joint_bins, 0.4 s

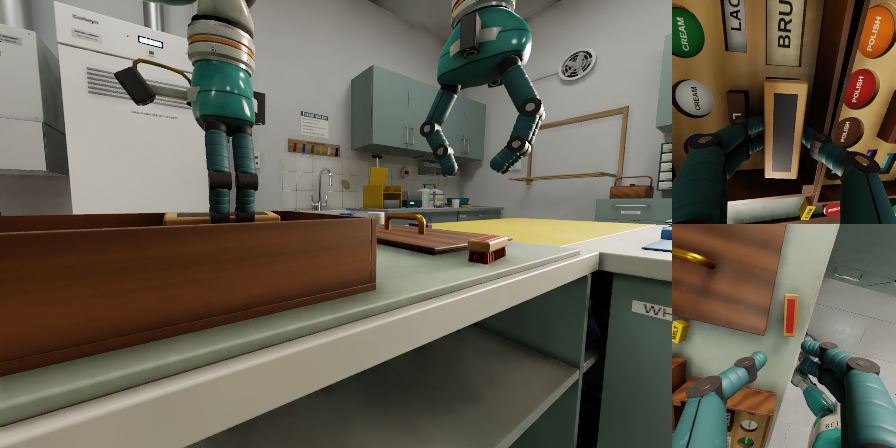R joints 128 80 -72 112 -68 99 24, 455 -211 987, 0 0 -100, -77 -64 0, 37, tips 0 -28 146, 12 26 146, -12 26 146. L joints 128 55 -76 109 -82 93 106, 481 69 924, 13 5 -99, 91 40 14, 35, tips 0 25 145, 12 -26 147, -12 -26 147. Torso joints 354. Base. Camera 182 -13 940, 99 -14 -9, -14 -99 0

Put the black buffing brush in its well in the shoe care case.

128 128 128 128 128 128 128 74 128 128 128 128 128 128 128 128 128 126 128 127 131 124 126 131 41 128 128 128 128 128 128 128 128 128 128 128 128 128
